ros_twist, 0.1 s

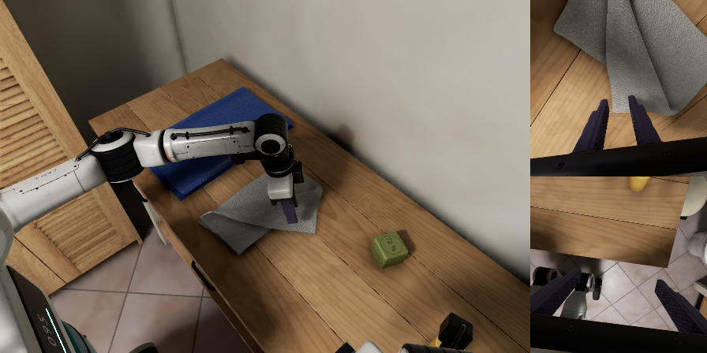R 407 -331 233, 0 0 -100, 0 -100 0, 128. L 628 59 72, 13 -13 -98, 68 74 -1, 34. Camera 280 -288 813, 39 49 -78, 77 -64 -2

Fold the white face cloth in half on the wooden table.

right_twist: {linear: {x: 0.000, y: 0.001, z: 0.000}, angular: {x: 0.00, y: 0.00, z: 0.00}}
right_gripper: {position: 0.128}
left_twist: {linear: {x: 0.067, y: -0.075, z: -0.021}, angular: {x: 0.06, y: -0.12, z: -0.30}}
left_gripper: {position: 0.034}
